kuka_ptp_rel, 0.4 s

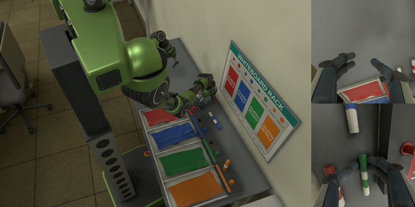R joints -28 26 51 -19 -56 -135, 562 23 15, -22 3 -97, -96 16 22, 21, tips 0 -19 145, 12 19 146, -12 18 146. L joints 25 1 104 36 -87 118, 486 339 137, 0 0 -100, 76 -65 0, 35, tips 0 27 146, 12 -26 147, -12 -25 146. Torso joints 707. Base. Camera -95 -694 1227, 25 57 -78, 88 -46 -6

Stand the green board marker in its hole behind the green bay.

R: PTP_REL {A1 0.03, A2 0.22, A3 -0.43, A4 -0.03, A5 0.21, A6 0.05}
R: GRIP(13.2)
R: SET_thumb({thumb_x 0.0, thumb_y 5.1, thumb_z -0.4})
R: SET_index({index_x 0.0, index_y -4.4, index_z -0.1})
R: SET_middle({middle_x 0.0, middle_y -4.4, middle_z -0.1})
L: GRIP(35.0)
